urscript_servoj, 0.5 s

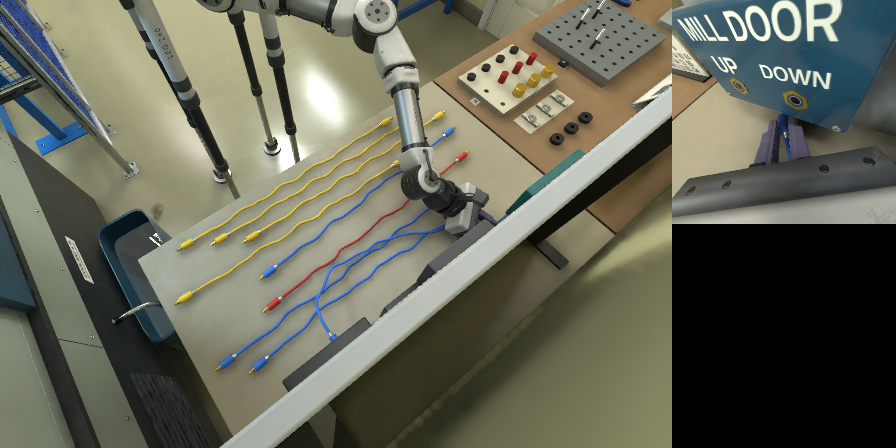R joints -45 84 109 69 156 57 -96, 994 232 16, 70 53 -49, 60 -80 0, 14. Torso joints 674. Base. Camera 1066 -259 769, -35 24 -90, 58 82 -1
servoj([-0.7800, 1.4716, 1.9067, 1.2085, 2.7247, 0.9906, -1.6709])
rq_move(223)
set_torso([0.674])
set_base([0.000, 0.000, 0.0000])

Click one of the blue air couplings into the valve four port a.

servoj([-0.8688, 1.4923, 1.9088, 1.4098, 2.7581, 1.0943, -1.7168])
rq_move(254)
set_base([0.000, 0.000, 0.0001])
